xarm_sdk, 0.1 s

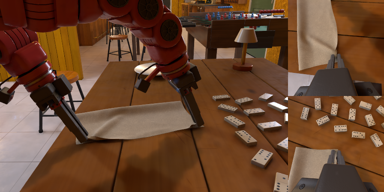R 597 -445 22, 36 -20 -91, -49 -87 -1, 8. L 367 -300 20, 35 -25 -91, -57 -82 1, 9. Camera 176 -720 289, 62 68 -38, 73 -68 -3
right.set_servo_cartesian([597.4, -444.7, 22.0, -179.6, -24.2, -29.6])
right.set_gripper_position(89)
left.set_servo_cartesian([367.4, -299.8, 20.4, 179.6, -25.2, -34.3])
left.set_gripper_position(92)

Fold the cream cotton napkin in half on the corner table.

right.set_servo_cartesian([597.4, -445.0, 21.4, -179.6, -24.2, -29.6])
right.set_gripper_position(144)
left.set_servo_cartesian([367.3, -300.0, 20.0, 179.6, -25.2, -34.4])
left.set_gripper_position(147)
